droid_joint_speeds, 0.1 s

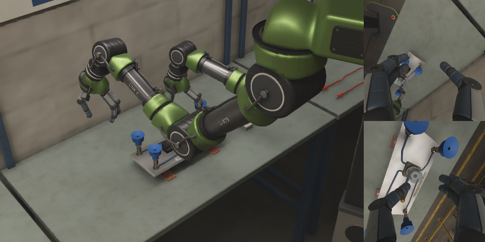R joints 7 19 83 6 -83 161, 563 -287 187, -36 -8 -93, -91 -19 37, 57, tips 0 -37 145, 12 37 147, -12 37 146. L joints -18 37 80 -16 -84 -155, 690 55 350, -7 -1 -100, 98 17 -7, 64, tips 0 41 145, 12 -40 146, -12 -40 146. Torso joints 795. Base. Camera -142 1070 1284, 38 -70 -60, -89 -46 -2

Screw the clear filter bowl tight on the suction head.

[0.01, -0.36, 0.84, 0.00, -0.48, 0.04, 0.54, 0.000, 0.000, 0.000, 0.000, 0.000, 0.000, 0.000, 0.000, 0.000, 0.00, 0.00, 0.00, 0.00, 0.00, 0.00, 0.49, 0.000, 0.000, 0.000, 0.000, 0.000, 0.000, 0.000, 0.000, 0.000, 0.000, 0.000, 0.000, 0.00]
